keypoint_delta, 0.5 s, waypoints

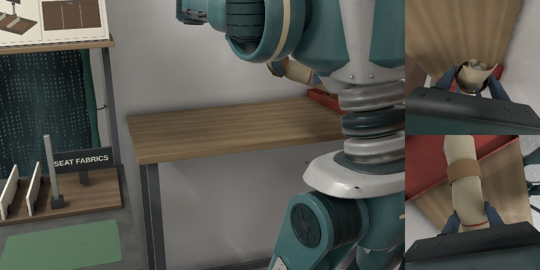R 344 304 1398, 1 100 -1, 0 -1 -100, 52. L 230 259 1397, 37 90 23, 9 -28 95, 69. Base. Camera 427, -1 33 95, 100 4 0

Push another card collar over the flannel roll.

R500497499500499491500499510 L537513500500501496501499504 B500500500
